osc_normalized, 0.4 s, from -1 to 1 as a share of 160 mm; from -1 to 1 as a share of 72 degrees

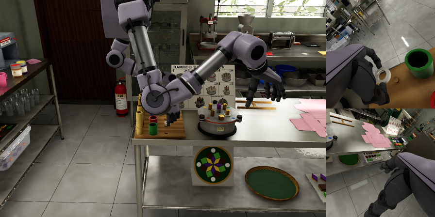R 481 -310 413, 0 0 -100, 82 57 0, 96, tips 15 -12 123, 26 105 124, 5 106 125, -16 106 122, -40 102 103. L 167 148 66, 0 0 -100, -18 98 0, 20, tips 15 -22 108, 23 -70 109, 5 -44 66, -12 -41 59, -27 -39 54. Base. Camera 170 -1224 806, -2 90 -43, 100 3 0

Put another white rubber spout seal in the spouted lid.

[0.000, 0.000, 0.000, 0.000, 0.000, 0.000, -1.00, 0.000, 0.000, 0.000, 0.000, 0.000, 0.000, 0.000, 0.000, 0.000, 0.000, 0.000, 0.000, 0.000, 0.000, 0.000, 0.424, 0.164, 0.311, 0.000, 0.000, 0.000, 0.90, 0.000, 0.000, 0.000, 0.000, 0.000, 0.000, 0.000, 0.000, 0.000, -0.001, -0.007, -0.001, 0.000, 0.000, 0.000, 0.000, 0.000, 0.000]
